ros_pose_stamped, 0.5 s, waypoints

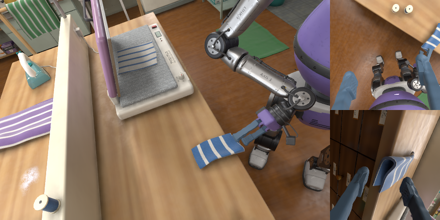R 354 -274 21, 59 -59 -55, 39 -39 83, 56. L 511 -53 392, 0 0 -100, 0 -100 0, 100. Camera 700 -249 657, -45 -42 -79, -46 87 -20
right_pose: {position: {x: 0.3536, y: -0.2735, z: 0.0214}, orientation: {x: 0.814, y: 0.338, z: 0.181, w: 0.436}}
right_gripper: {position: 0.0559}
left_pose: {position: {x: 0.5111, y: -0.0532, z: 0.3917}, orientation: {x: -1.000, y: 0.000, z: 0.000, w: 0.000}}
left_gripper: {position: 0.1000}

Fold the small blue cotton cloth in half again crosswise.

right_pose: {position: {x: 0.3689, y: -0.2891, z: 0.0106}, orientation: {x: 0.776, y: 0.321, z: 0.209, w: 0.501}}
left_pose: {position: {x: 0.5112, y: -0.0532, z: 0.3915}, orientation: {x: -1.000, y: -0.001, z: 0.000, w: 0.000}}
